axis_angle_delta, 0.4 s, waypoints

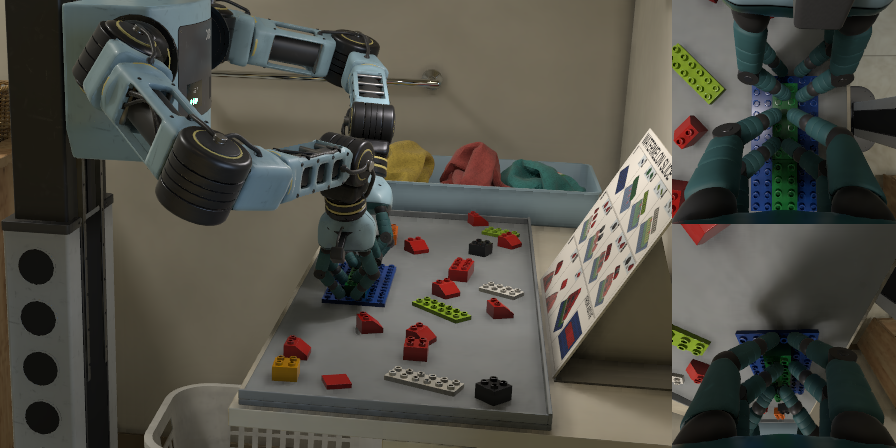R 371 -79 37, 2 35 -94, -100 3 -1, 7, tips 19 -12 131, 19 11 131, -19 13 131, -19 -8 128. L 381 -17 55, 0 -42 -91, -100 1 -1, 4, tips 18 11 131, 19 -10 131, -19 -11 130, -19 5 128. Base. Camera 552 -1675 559, -12 96 -26, 99 13 3

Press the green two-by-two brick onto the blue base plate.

right position: 0.0 -0.1 -0.1; rotation: -0.75 0.65 -0.11 1.0; gripper: 0.8; thumb: 0.0 0.0 0.0; index: 0.0 0.0 0.0; middle: 0.0 -0.1 0.0; ring: 0.0 -0.4 0.3
left position: -0.1 -0.1 0.0; rotation: -0.55 0.77 0.31 0.6; gripper: 0.5; thumb: 0.0 0.0 0.0; index: 0.0 0.0 0.1; middle: 0.0 0.0 0.1; ring: 0.0 0.6 0.3
base: 0.0 0.0 0.0
